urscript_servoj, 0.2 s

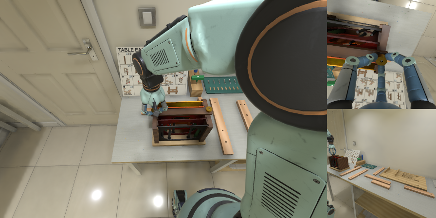R joints -36 18 108 -4 49 -34, 366 269 230, -1 0 -100, 29 96 0, 21, tips 0 -18 146, 16 9 147, -17 9 146. Torso joints 302. Base. Camera 40 213 742, 54 3 -84, 5 -100 0
servoj([-0.6319, 0.3214, 1.8829, -0.0771, 0.8620, -0.5985])
rq_move(217)
set_thumb([0.000, -0.018, 0.146])
set_index([0.016, 0.009, 0.147])
set_middle([-0.017, 0.009, 0.146])
set_torso([0.302])
set_base([0.000, 0.000, 0.0000])

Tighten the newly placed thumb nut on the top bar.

servoj([-0.6352, 0.3227, 1.8779, -0.0845, 0.8712, -0.4424])
rq_move(244)
set_thumb([0.000, -0.013, 0.143])
set_index([0.007, 0.004, 0.143])
set_middle([-0.009, 0.005, 0.142])
